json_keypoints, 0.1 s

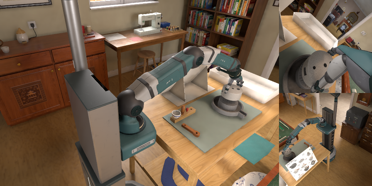R 828 -10 944, 0 0 -100, 100 -4 0, 96, tips 15 -17 121, 22 112 120, 4 112 124. Base. Camera -245 -521 1593, 47 69 -56, 83 -55 1
{"arm": {"points": [827.7, -10.0, 1064.3, 769.9, -7.4, 944.3, 885.8, -11.7, 944.4], "thumb": [15.0, -16.7, 120.8], "index": [21.7, 112.3, 120.1], "middle": [4.3, 111.6, 123.7]}, "base": [0.0, 0.0, 0.000]}

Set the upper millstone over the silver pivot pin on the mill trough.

{"arm": {"points": [826.1, -10.7, 1071.8, 768.6, -8.3, 951.6, 884.5, -12.7, 952.0], "thumb": [14.0, 12.3, 124.8], "index": [19.7, 84.3, 126.1], "middle": [5.3, 90.6, 125.7]}, "base": [0.0, 0.0, 0.001]}
